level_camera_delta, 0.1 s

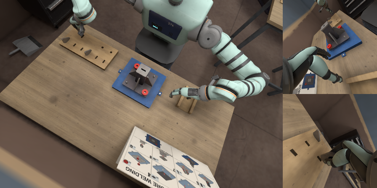R -265 611 553, 8 99 15, -89 0 45, 0, tips 12 33 104, 16 45 105, 4 46 105. L 260 572 177, 0 100 0, 99 0 -16, 70, tips 13 2 105, 18 -81 106, 3 -81 105. Base. Camera 690, 11 95 30, 99 -12 0

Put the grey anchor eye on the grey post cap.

R520487483500488500499t505523489i501486494m500491496 L500500499500500500501i500500500m500500500 B500500500
